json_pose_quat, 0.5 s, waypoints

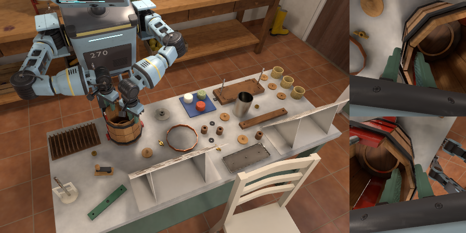R 392 -78 163, -1 -1 -100, -82 -57 1, 24. L 514 11 164, 1 0 -100, -82 -57 -1, 25. Base. Camera 1258 -109 1094, -57 26 -78, 39 92 3
{"right": {"position": [0.392, -0.078, 0.163], "rotation": [0.007, 0.887, -0.462, -0.002], "gripper": 0.024}, "left": {"position": [0.514, 0.011, 0.164], "rotation": [0.001, -0.885, 0.465, -0.003], "gripper": 0.025}, "base": [0.000, 0.000, 0.000]}

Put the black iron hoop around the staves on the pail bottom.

{"right": {"position": [0.392, -0.078, 0.160], "rotation": [0.000, 0.886, -0.463, 0.002], "gripper": 0.022}, "left": {"position": [0.509, 0.006, 0.159], "rotation": [-0.003, -0.884, 0.467, 0.000], "gripper": 0.022}}
